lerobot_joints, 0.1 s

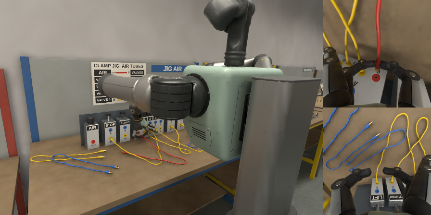R joints 127 58 -128 110 -76 12 47, 505 -359 178, 7 0 -100, -1 100 0, 24, tips 0 -22 129, 23 101 130, 0 20 131, -23 101 131. L joints 90 13 -112 69 -47 7 60, 673 -4 37, 21 -32 -93, 4 95 -31, 6, tips 0 14 128, 23 -97 134, 0 -10 130, -23 -104 128. Torso joints 762. Base. Camera -330 537 527, 80 -55 -25, -55 -83 4
{"right_j1.pos": 126.6, "right_j2.pos": 58.3, "right_j3.pos": -127.6, "right_j4.pos": 110.3, "right_j5.pos": -75.5, "right_j6.pos": 11.9, "right_j7.pos": 47.3, "right_grip.pos": 19, "right_thumb_x.pos": 0.0, "right_thumb_y.pos": -21.6, "right_thumb_z.pos": 128.7, "right_index_x.pos": 23.0, "right_index_y.pos": 101.3, "right_index_z.pos": 130.5, "right_middle_x.pos": 0.0, "right_middle_y.pos": 19.7, "right_middle_z.pos": 130.7, "right_ring_x.pos": -23.0, "right_ring_y.pos": 100.9, "right_ring_z.pos": 130.7, "left_j1.pos": 90.5, "left_j2.pos": 13.3, "left_j3.pos": -111.9, "left_j4.pos": 69.0, "left_j5.pos": -47.1, "left_j6.pos": 7.2, "left_j7.pos": 59.8, "left_grip.pos": 5, "left_thumb_x.pos": 0.0, "left_thumb_y.pos": 14.1, "left_thumb_z.pos": 128.2, "left_index_x.pos": 23.0, "left_index_y.pos": -96.7, "left_index_z.pos": 134.3, "left_middle_x.pos": 0.0, "left_middle_y.pos": -9.8, "left_middle_z.pos": 130.4, "left_ring_x.pos": -23.0, "left_ring_y.pos": -103.6, "left_ring_z.pos": 128.0, "t1.pos": 762.4, "forward.pos": 0.0, "left.pos": 0.0, "turn_left.pos": 0.0}

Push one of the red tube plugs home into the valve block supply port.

{"right_j1.pos": 126.6, "right_j2.pos": 58.3, "right_j3.pos": -127.5, "right_j4.pos": 110.4, "right_j5.pos": -75.6, "right_j6.pos": 11.9, "right_j7.pos": 47.4, "right_grip.pos": 19, "right_thumb_x.pos": 0.0, "right_thumb_y.pos": -21.4, "right_thumb_z.pos": 128.7, "right_index_x.pos": 23.0, "right_index_y.pos": 102.8, "right_index_z.pos": 129.8, "right_middle_x.pos": 0.0, "right_middle_y.pos": 19.6, "right_middle_z.pos": 130.6, "right_ring_x.pos": -23.0, "right_ring_y.pos": 103.1, "right_ring_z.pos": 129.3, "left_j1.pos": 89.9, "left_j2.pos": 12.7, "left_j3.pos": -112.2, "left_j4.pos": 67.3, "left_j5.pos": -46.8, "left_j6.pos": 7.8, "left_j7.pos": 59.0, "left_grip.pos": 0, "left_thumb_x.pos": 0.0, "left_thumb_y.pos": -3.7, "left_thumb_z.pos": 115.7, "left_index_x.pos": 23.0, "left_index_y.pos": -99.4, "left_index_z.pos": 131.9, "left_middle_x.pos": 0.0, "left_middle_y.pos": 19.3, "left_middle_z.pos": 106.8, "left_ring_x.pos": -23.0, "left_ring_y.pos": -103.3, "left_ring_z.pos": 128.2, "t1.pos": 762.5, "forward.pos": 0.0, "left.pos": -0.1, "turn_left.pos": 0.0}
